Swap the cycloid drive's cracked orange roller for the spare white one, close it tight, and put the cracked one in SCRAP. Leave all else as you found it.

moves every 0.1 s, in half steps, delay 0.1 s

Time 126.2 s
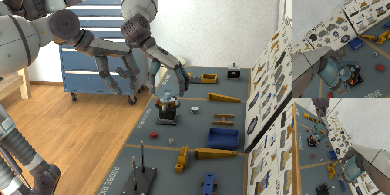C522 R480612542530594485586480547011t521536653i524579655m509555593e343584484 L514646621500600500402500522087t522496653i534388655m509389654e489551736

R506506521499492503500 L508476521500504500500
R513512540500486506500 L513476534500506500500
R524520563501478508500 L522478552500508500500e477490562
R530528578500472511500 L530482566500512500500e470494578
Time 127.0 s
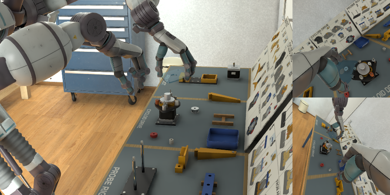C522 R488620565523597492570489570011t521536653i524579655m509555593e370598486 L523637642500600500406500535087t522496653i534388655m509389654e479548761

R533530592501466513500 L542490604500518500500e443518591
R535530591501466513500 L543490601500518500500e443520584
R534532594499468513500 L543490599500516500500e445522575
R534532594499468513500 L541492596500516500500e449518563
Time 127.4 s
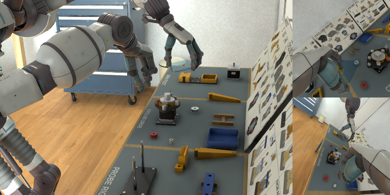C522 R495627586514599498551495586011t521536653i524579655m509555593e395607494 L532634664500600500412500548087t522496653i534388655m509389654e466552781

R534528594500466511500 L537492584498514501500
R533532592500468511500 L531494574498512501500
R530530583500472511500 L525496559500510500500
R525532570501476508500 L520498546502508499500
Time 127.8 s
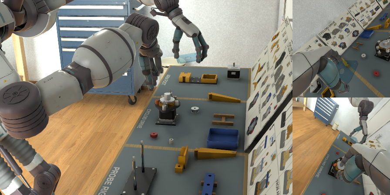C522 R502634607505600499529499596011t521536653i524579655m509555593e418613508 L540633683500600499418500557087t522496653i534388655m509389654e456557793

R518528547500482506500 L513496529502506499500e489504511
R510528526500490504500 L508498516e495500504
R502522510 L502498506e498498501
R499516503 L499500503500500500500e498498501
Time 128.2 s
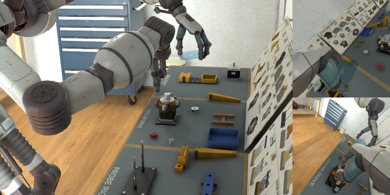C522 R506641618500600500515500599011t521536653i524579655m509555593e429617518 L544633691500600500421500561087t522496653i534388655m509389654e454558796

R499506498
R500502500
R500502500
hold
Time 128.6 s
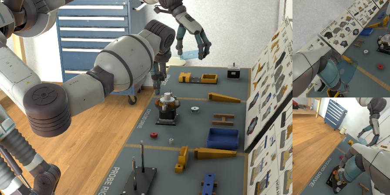C522 R506643618500600500515500599011t521536653i524579655m509555593e428618518 L543633691500600500421500561087t522496653i534388655m509389654e453558796

hold
hold
hold
R500502500
R498508501
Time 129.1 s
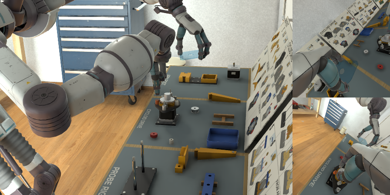C522 R506643618500600500515500599011t521536653i524579655m509555593e428619518 L543633691500600500421500561087t522496653i534388655m509389654e453558796

R498516501
R497524499
R497528499
R498528501
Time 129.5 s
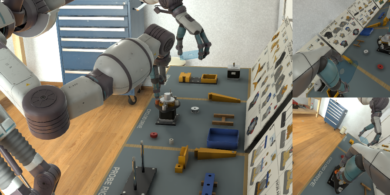C522 R505647618500600500516500599011t521536653i524579655m509555593e427620518 L543633691500600500421500561087t522496653i534388655m509389654e453558796

R498524501
R498520501
R500518500
R500514500
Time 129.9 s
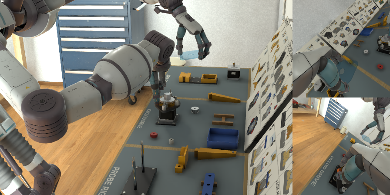C522 R505652618500600500515500599011t521536653i524579655m509555593e426623518 L543633691500600500421500561087t522496653i534388655m509389654e453558796

R500510500
hold
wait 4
Rt500504500i500497500
Rt500505500i500496500
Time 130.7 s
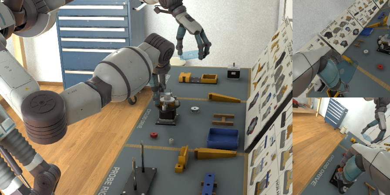C522 R505654618500600500515500599011t521536653i524579655m509555593e426624518 L543633691500600500421500561087t522496653i534388655m509389654e453558796

Rt500505500i500496500
Rt500504500i500496500
Rt500504500i501496500
Rt500499500i501495500
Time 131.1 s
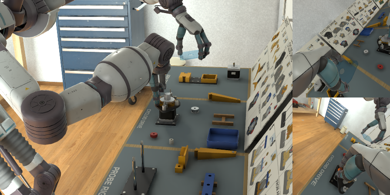C522 R505654618500600500515500599003t522541653i524574655m509555593e426624518 L543633691500600500421500561087t522496653i534388655m509389654e453558796

Rt500501500i500499500
Rt500505499i500497499m500500498 Lt500473499i499513500m500513499
Rt501509498i501494498m500499496
hold
